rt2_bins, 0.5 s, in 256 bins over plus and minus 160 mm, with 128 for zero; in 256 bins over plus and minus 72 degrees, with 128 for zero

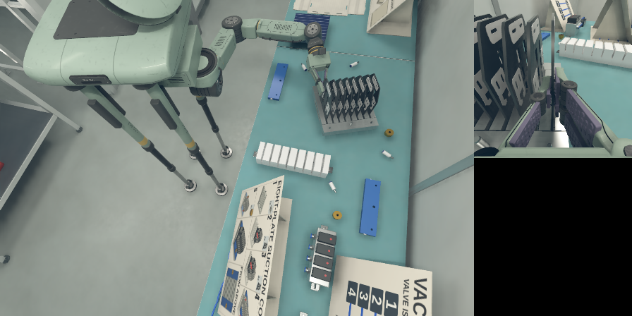R 682 30 89, 17 -95 -26, -99 -17 0, 2. Base. Camera 501 -627 947, -15 37 -91, 99 8 -13

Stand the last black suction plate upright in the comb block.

0 129 128 126 128 129 128 220 128 128 128
